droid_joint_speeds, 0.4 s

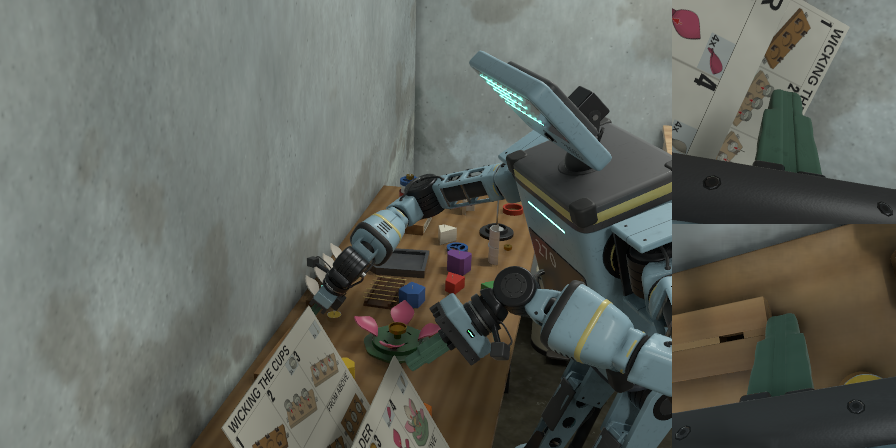R joints 75 51 -80 88 -146 64 83, 587 -394 22, 49 -29 -82, -52 -85 -1, 0. L joints 92 75 -63 127 -128 64 -37, 531 333 341, 82 -7 -57, 57 -4 82, 0. Torso joints 471. Base. Camera 882 1421 1096, -18 -90 -40, -98 21 -2

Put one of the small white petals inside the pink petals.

[0.11, -0.39, -0.05, -0.27, -0.01, 0.12, 0.05, 1.00, 0.00, 0.00, 0.00, 0.00, 0.00, 0.00, 0.00, 1.00, 0.000, 0.000, 0.000, 0.000]
